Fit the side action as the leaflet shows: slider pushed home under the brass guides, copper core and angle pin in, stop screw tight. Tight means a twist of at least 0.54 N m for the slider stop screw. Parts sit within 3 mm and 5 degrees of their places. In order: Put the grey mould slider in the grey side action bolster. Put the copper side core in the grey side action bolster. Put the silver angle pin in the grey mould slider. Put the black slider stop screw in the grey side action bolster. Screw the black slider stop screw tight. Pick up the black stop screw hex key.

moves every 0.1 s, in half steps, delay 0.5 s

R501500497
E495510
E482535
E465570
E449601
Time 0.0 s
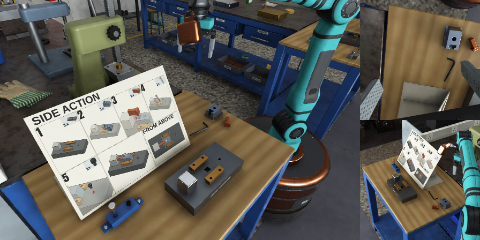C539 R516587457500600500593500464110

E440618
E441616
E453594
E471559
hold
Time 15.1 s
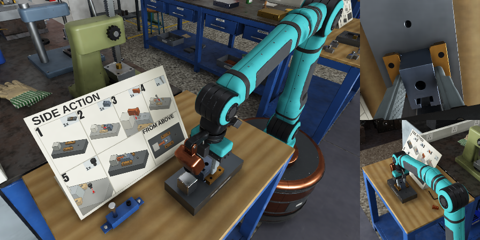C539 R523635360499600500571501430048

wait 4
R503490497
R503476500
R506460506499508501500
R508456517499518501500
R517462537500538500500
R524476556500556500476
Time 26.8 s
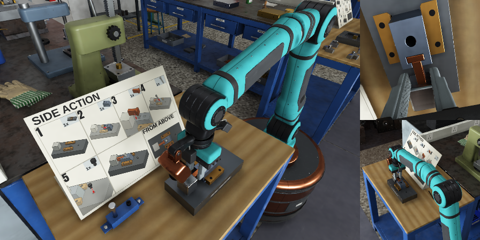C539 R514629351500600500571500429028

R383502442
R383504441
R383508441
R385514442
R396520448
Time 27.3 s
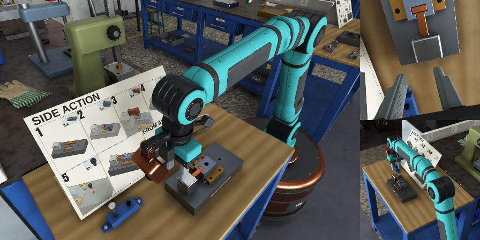C539 R496621342500600501571500430038

R413526456
R442526470
R466524483
R487516493
hold
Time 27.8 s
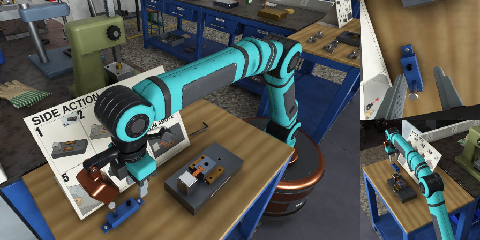C539 R474621331500600500571500430038

R501502501
hold
hold
hold
hold
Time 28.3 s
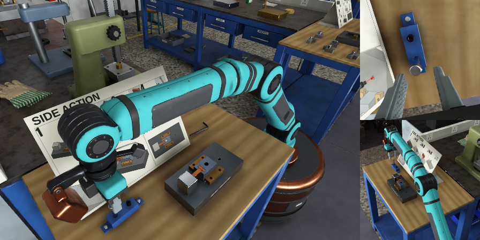C539 R461627324500600501571500430038

hold
R503496503
hold
hold
R503496503
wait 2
R500506503
R500514506
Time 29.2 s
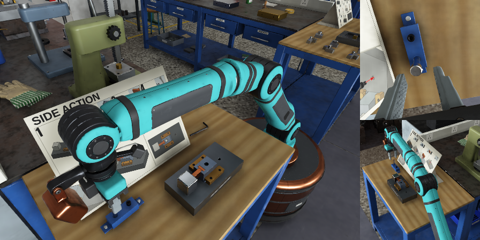C539 R461627325500600500571500430038

R499526507
R499532507
R499530504
R500524503
R501512501
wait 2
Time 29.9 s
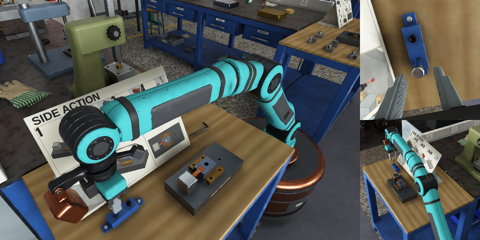C539 R461629326500600500571500430038

hold
R501498501500500500469
hold
hold
hold
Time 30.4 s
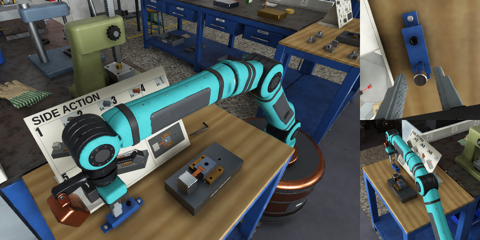C539 R461633326500600500571500430038

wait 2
R503484500
R503470500
R504450501
R510436504
R531424517503500497500
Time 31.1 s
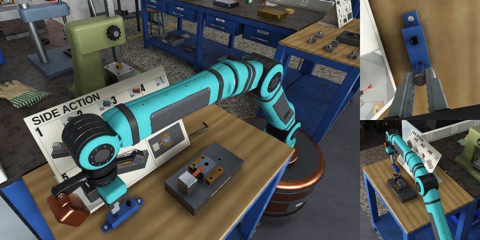C539 R460633326500600500571500430017

R558418530504500496500
R589426545507500493500
R611442556510500490500
R624460564511500489500
R631474568513500487500
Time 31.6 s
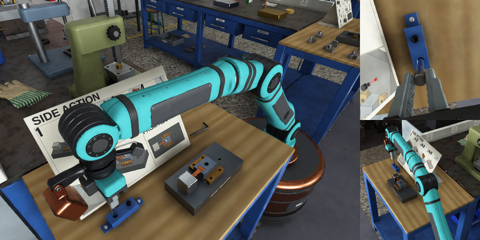C539 R462624327500600501571500430017

R634480568513500487500
R636484568513502487500
R635488567513502487500
R634492568513502487500
R623500562511500489500
